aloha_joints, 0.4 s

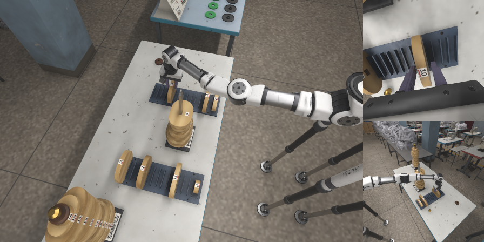R joints 0 76 72 32 -67 -88 60, 921 -181 108, 0 0 -100, 100 0 0, 36. Torso joints 674. Base. Camera 690 527 1057, 11 -47 -88, -97 -25 1
[-0.007, 1.331, 1.248, 0.557, -1.171, -1.529, 1.051, 0.33, 0.674, 0.000, 0.000, 0.000]

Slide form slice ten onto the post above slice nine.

[-0.007, 1.330, 1.248, 0.558, -1.171, -1.529, 1.051, 0.00, 0.674, 0.000, 0.000, 0.000]
